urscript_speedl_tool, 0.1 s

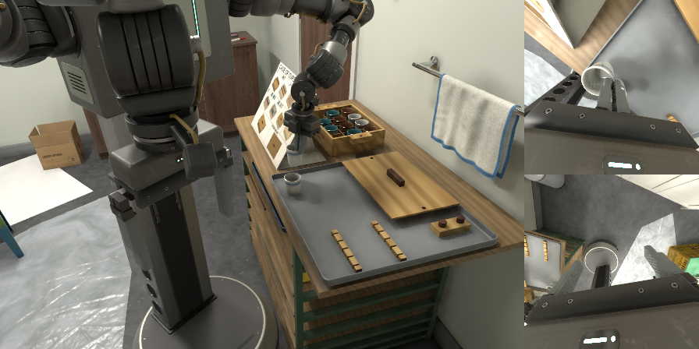R -108 288 347, 0 100 0, -70 0 -72, 110. L 83 582 1074, -7 100 7, 69 10 -72, 5. Base. Camera 718, -3 53 85, 100 7 0

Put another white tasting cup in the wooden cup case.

speedl(in_tool([0.000, 0.000, 0.000, 0.00, 0.00, 0.00]), a=5) # right
rq_move(0) # right
speedl(in_tool([0.101, 0.061, -0.101, -0.03, -0.03, -0.11]), a=5) # left
rq_move(255) # left
set_base([0.000, 0.000, 0.00])
